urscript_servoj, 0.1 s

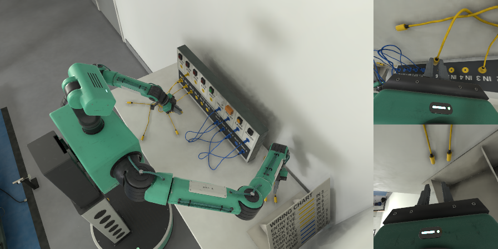R joints 77 50 -96 65 72 -108 154, 584 -554 906, -47 -43 -77, 67 -74 0, 30. L joints 47 50 -71 117 42 -51 27, 558 127 888, 47 -44 -76, 68 74 0, 13. Torso joints 690. Base. Camera -26 -627 2127, 37 43 -82, 77 -64 0
servoj([1.3374, 0.8694, -1.6725, 1.1404, 1.2493, -1.8796, 2.6862]) # right
rq_move(186) # right
servoj([0.8176, 0.8657, -1.2398, 2.0463, 0.7378, -0.8943, 0.4703]) # left
rq_move(226) # left
set_torso([0.690])
set_base([0.000, 0.000, 0.0000])

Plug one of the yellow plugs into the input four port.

servoj([0.7895, 0.8484, -1.1986, 2.0414, 0.6442, -0.9630, 0.6112]) # left
rq_move(254) # left
set_base([0.000, 0.000, 0.0001])
